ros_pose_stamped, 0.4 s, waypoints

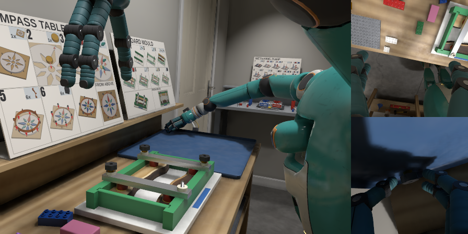R 592 -668 886, 79 -7 -61, 27 93 24, 40, tips 0 -29 145, 12 29 146, -12 28 146. L 470 337 1199, 0 0 -100, 0 -100 0, 126, tips 0 75 145, 12 -74 147, -12 -74 147. Base. Camera 298 702 1218, 19 -96 -19, -98 -20 5
right_pose: {position: {x: 0.5915, y: -0.6679, z: 0.8860}, orientation: {x: 0.180, y: 0.878, z: 0.048, w: 0.440}}
right_gripper: {position: 0.0398}
right_thumb: {thumb_x: 0.0000, thumb_y: -0.0287, thumb_z: 0.1453}
right_index: {index_x: 0.0115, index_y: 0.0287, index_z: 0.1463}
right_middle: {middle_x: -0.0115, middle_y: 0.0278, middle_z: 0.1464}
left_pose: {position: {x: 0.4701, y: 0.3367, z: 1.1990}, orientation: {x: 1.000, y: 0.001, z: 0.000, w: 0.000}}
left_gripper: {position: 0.1261}
left_thumb: {thumb_x: 0.0000, thumb_y: 0.0751, thumb_z: 0.1455}
left_index: {index_x: 0.0115, index_y: -0.0741, index_z: 0.1465}
left_middle: {middle_x: -0.0115, middle_y: -0.0741, middle_z: 0.1465}
base: {forward: 0.0000, left: 0.0000, turn_left: 0.000}

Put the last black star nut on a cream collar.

right_pose: {position: {x: 0.5988, y: -0.6705, z: 0.8850}, orientation: {x: 0.176, y: 0.879, z: 0.050, w: 0.440}}
right_gripper: {position: 0.0394}
right_thumb: {thumb_x: 0.0000, thumb_y: -0.0292, thumb_z: 0.1453}
right_index: {index_x: 0.0115, index_y: 0.0277, index_z: 0.1463}
right_middle: {middle_x: -0.0115, middle_y: 0.0274, middle_z: 0.1464}
left_pose: {position: {x: 0.4699, y: 0.3365, z: 1.1992}, orientation: {x: 1.000, y: 0.001, z: 0.000, w: 0.000}}
base: {forward: -0.0001, left: -0.0002, turn_left: 0.000}
